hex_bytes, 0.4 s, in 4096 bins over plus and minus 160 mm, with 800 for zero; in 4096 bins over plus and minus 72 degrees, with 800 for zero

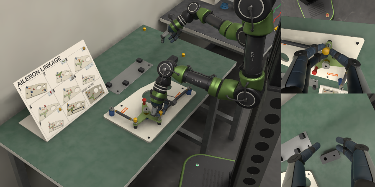R 177 1154 1760, -33 91 24, 82 15 55, 40, tips 0 -29 145, 12 28 147, -12 28 146. L 113 1187 1211, 8 99 12, -58 15 -80, 4, tips 0 10 144, 12 -16 147, -12 -6 143. Base. Camera 1270, 2 66 75, 100 -2 0

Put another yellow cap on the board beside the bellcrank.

7FE8057FC800800800AE08008008008008008008008008005CA7DA6FB75B753902FFF8008008008008008008008107FE800800800
